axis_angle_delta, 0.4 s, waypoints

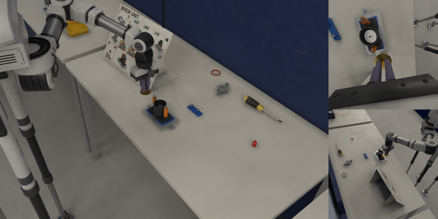R 636 96 126, 0 0 -100, -96 -27 0, 11. Base. Camera 345 -983 988, 25 71 -66, 94 -33 0

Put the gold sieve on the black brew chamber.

position: 4.1 -5.9 -0.1; rotation: -0.39 -0.89 -0.23 0.2; gripper: 0.0
base: 0.0 0.0 0.0
